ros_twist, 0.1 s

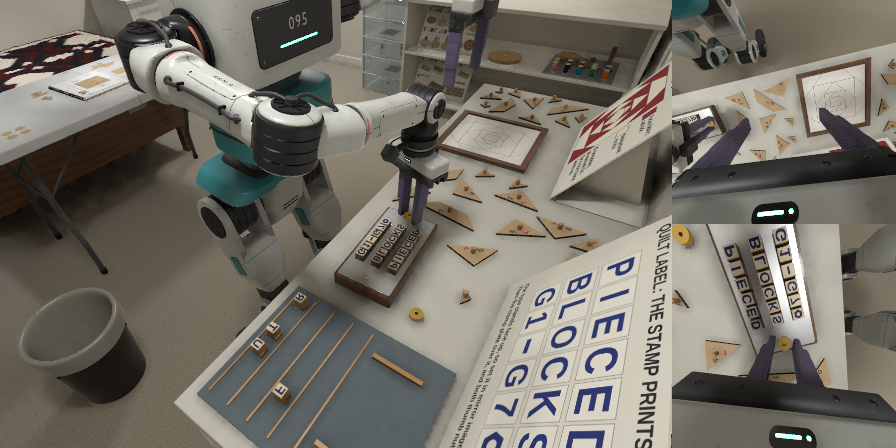R 396 46 828, 0 0 -100, -96 29 0, 32. L 339 340 1037, 0 0 -100, 0 100 0, 128. Base. Camera 691 -540 1387, -49 56 -67, 77 63 -4

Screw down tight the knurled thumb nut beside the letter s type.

right_twist: {linear: {x: -0.002, y: 0.001, z: -0.009}, angular: {x: 0.00, y: 0.00, z: 0.00}}
right_gripper: {position: 0.010}
left_twist: {linear: {x: 0.000, y: 0.000, z: 0.000}, angular: {x: 0.00, y: 0.00, z: 0.00}}
left_gripper: {position: 0.128}
cmd_vel: {linear: {x: 0.000, y: 0.000}, angular: {z: 0.00}}
